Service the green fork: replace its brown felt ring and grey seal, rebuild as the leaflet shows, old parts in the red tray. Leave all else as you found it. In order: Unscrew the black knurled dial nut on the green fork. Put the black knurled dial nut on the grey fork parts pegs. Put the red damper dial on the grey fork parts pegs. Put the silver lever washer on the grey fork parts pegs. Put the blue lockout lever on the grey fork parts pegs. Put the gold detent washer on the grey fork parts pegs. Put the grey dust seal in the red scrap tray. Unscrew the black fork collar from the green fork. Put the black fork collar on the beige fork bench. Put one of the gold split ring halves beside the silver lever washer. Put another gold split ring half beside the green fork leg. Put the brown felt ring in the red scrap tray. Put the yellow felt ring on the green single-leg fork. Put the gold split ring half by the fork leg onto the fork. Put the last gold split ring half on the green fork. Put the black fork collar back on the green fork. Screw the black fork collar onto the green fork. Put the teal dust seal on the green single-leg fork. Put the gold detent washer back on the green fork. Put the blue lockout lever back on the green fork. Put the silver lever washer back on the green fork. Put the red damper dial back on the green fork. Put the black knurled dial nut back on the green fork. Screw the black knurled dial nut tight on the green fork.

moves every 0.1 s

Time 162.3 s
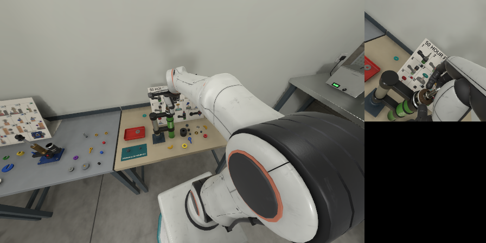C548 R480625392500600500468500595023t523536655i524598656m509562606r486557594l470555585e527533268 E477548

Ri501495500
Ri501495500
Rt500497500i501495500
Rt500498499i500499499m500500499r500500499
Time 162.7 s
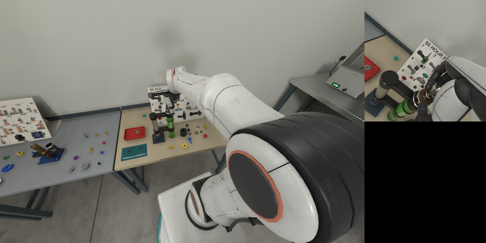C548 R480625392500600500468500595019t524537655i525593657m509562606r486557594l470555585e527533268 E477548

Rt500502498i500498498m500500497r500500497l501501498
Rt500505498i500496498m500499495r500500496l501501496
Rm500500495r500500496
Rt501506499i501494499m500500495r500500496l501501496
